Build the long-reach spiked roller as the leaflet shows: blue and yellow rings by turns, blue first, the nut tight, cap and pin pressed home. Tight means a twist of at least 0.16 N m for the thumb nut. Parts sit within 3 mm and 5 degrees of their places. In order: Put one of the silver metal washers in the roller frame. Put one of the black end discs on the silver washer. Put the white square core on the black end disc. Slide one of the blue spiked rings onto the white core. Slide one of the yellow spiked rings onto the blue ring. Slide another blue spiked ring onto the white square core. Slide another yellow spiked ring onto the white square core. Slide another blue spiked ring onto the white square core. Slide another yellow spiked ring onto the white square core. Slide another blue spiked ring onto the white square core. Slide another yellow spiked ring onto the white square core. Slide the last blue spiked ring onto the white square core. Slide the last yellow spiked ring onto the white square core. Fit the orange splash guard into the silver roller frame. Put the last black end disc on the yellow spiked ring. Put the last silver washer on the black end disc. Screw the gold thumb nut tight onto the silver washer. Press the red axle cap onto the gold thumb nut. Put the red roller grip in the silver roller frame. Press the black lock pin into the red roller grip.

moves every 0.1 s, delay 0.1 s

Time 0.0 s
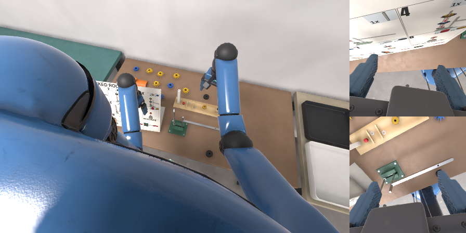C564 R543655359500600500586500449094e548621284 L446688355500600500586500449094e457651279

hold
L495498497501499499500
L488496492504497499500
L480494488507495498500
L473492484508493497500
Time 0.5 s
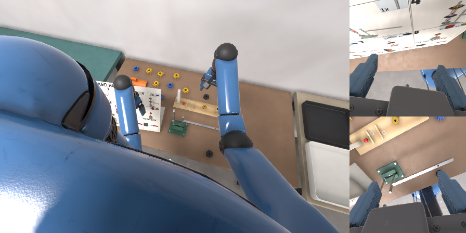C564 R543655359500600500586500449094e547621283 L441686352502600506588501453094e458652274

L470490482509492497500
L470490483509492497500
L470491483509493497500
L470491483509493497500
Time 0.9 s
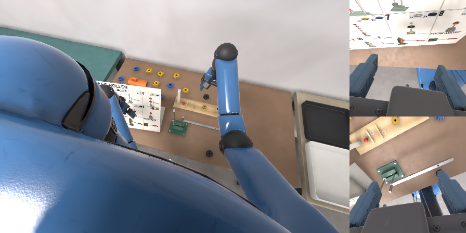C564 R543655360500600500586500449094e548621284 L428682345506598521593502464094e461652267

L469490483508492497500
L469490484508492497500
L471491484508493497500
L474493484508493497500
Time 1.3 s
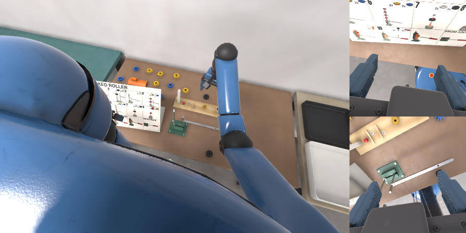C564 R543655359500600500586500449094e548621284 L414678337508594534597501475094e464651266

L479494487506494498500
L484495491504496499500
L490497495503498499500
L496499498501499500500
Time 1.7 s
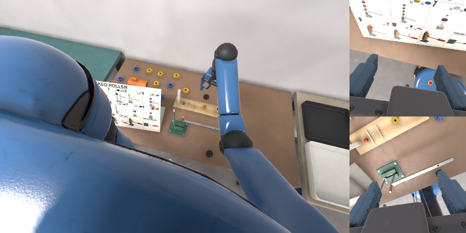C564 R543655359500600500586500449094e548621284 L407676333508590542598500481094e464651267

hold
hold
R500502500500496500500
R499505500500492500500
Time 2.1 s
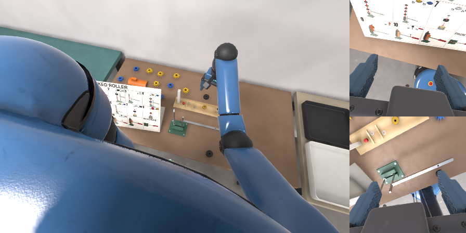C564 R543656360500600500587500451094e548621284 L407676333508591542598500482094e464651267

R498507500500488500500
R498508500500486500500
R498509500500486500500
R498510500500485500500
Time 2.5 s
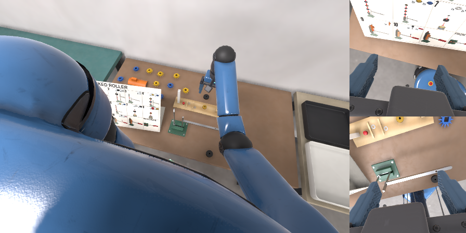C564 R543659360500600500595500469094e547622283 L407676333508591542598500482094e465651267

R499510501500485500500
R499509501500485500500
R498509500500485500500
R498509501500485500500
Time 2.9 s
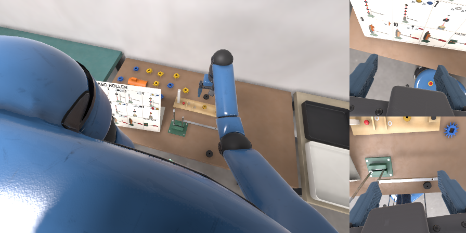C564 R542664360500600500600500493094e547623282 L407676333508591542598500482094e464651267

R499509501500485500500
R499509501500485500500
R498510501500486500500
R498509500500486500500
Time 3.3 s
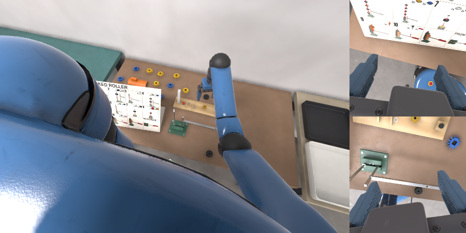C564 R541668361500600499599500516094e547623282 L407676333508591542598500482094e465651267

R498509500501485500500
R498509501501485500500
R498509501500485500500
R499509501500485500500
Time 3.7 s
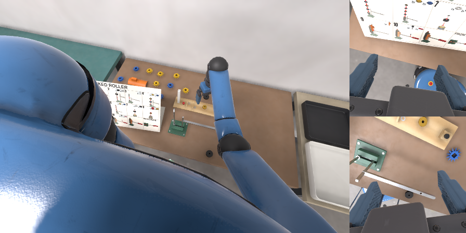C564 R540672361500600500592500538094e546623282 L407676333508591542598500482094e465651267

R499509500500486500500
R498509500500486500500
R498509500500485500500
R499509501500485500500
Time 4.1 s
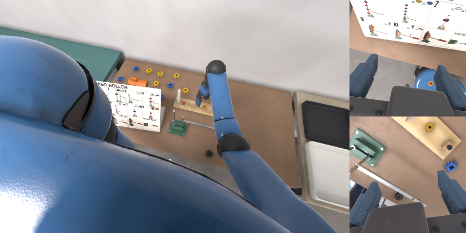C564 R540677361500600500581500558094e546623282 L407676333508591542598500482094e465651267

R499510501500485500500
R498509501500485500500
R498509501500485500500
R498509500500485500500
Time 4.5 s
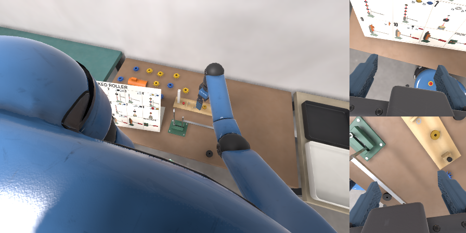C564 R539681362500600499565500576094e546623282 L407676333508591542598500482094e465651267

R498509500500486500500
R498510500500486500500
R498509501501485500500
R498509500500485500500
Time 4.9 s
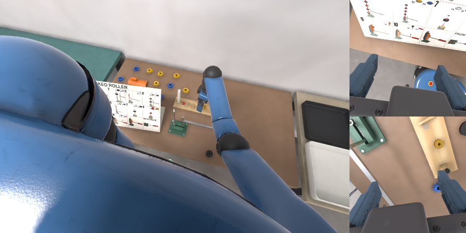C564 R538685362500600500546500589094e545623282 L407676333508591542598500482094e465651267

R499508500500487500500
R499507501500488500500
R499506500500491500500
R499504500500494500500
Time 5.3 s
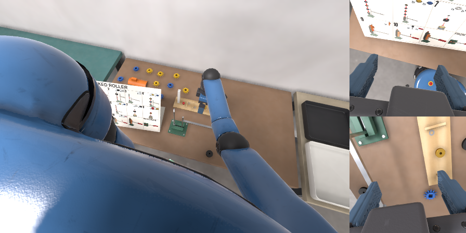C564 R537689362501600500529500596094e545622283 L407676333508591542598500482094e465651267

hold
R500500501500499500500
hold
R501499500
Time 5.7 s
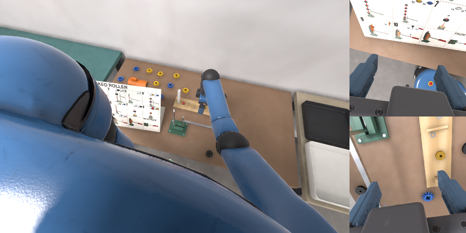C564 R537689362501600499527501596094e545621284 L407676333508591542598500482094e465651267

hold
hold
hold
B500499501
R501500499 B500499503
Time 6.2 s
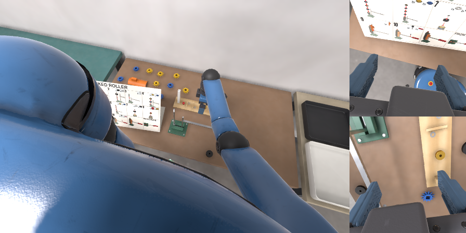C564 R538689362501600499527500596094e545621283 L407676333508591542598500482094e465651267

R502500499500501500500 B501498504
R503500499 B501498504
R503500499500501500500 B501497505
R503500499 B500497506
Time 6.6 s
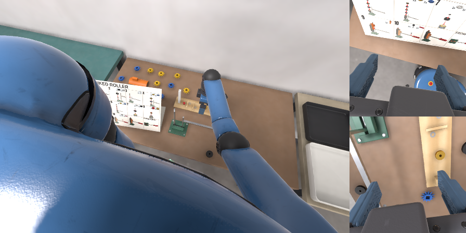C564 R539689362501600499528500596094e545622283 L407676333508591542598500482094e465651267

R503499498500502500500 B501497507
R504499497 B501496508
R504500498500502500500 B501495510
R505500498500502500500 B501495511
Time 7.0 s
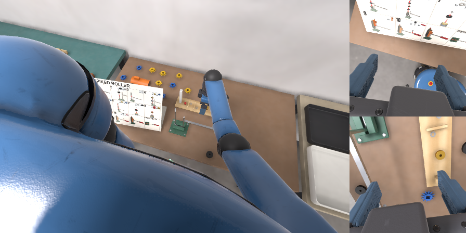C564 R540689361501600499531500595094e546623282 L407676333508591542598500482094e465651267

R506500498501502500500 B502495511
R506500498500503500500 B502494511
R506500498500503500500 B502494512
R506499497500503500500 B502494514
